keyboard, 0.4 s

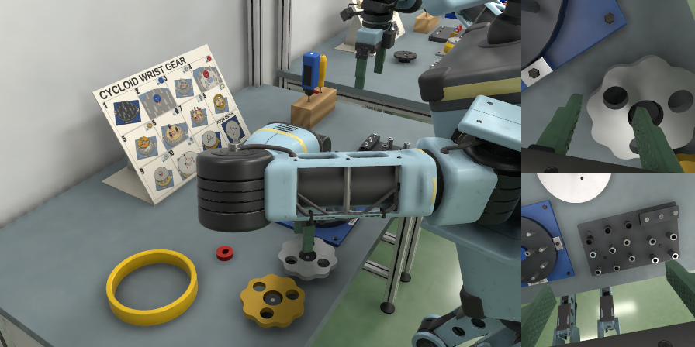R 264 420 1088, 0 100 0, 54 0 84, 110. L 86 642 748, 0 100 -1, 21 -1 -98, 51. Base. Camera 688, 0 54 84, 100 0 0

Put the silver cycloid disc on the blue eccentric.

L> f6
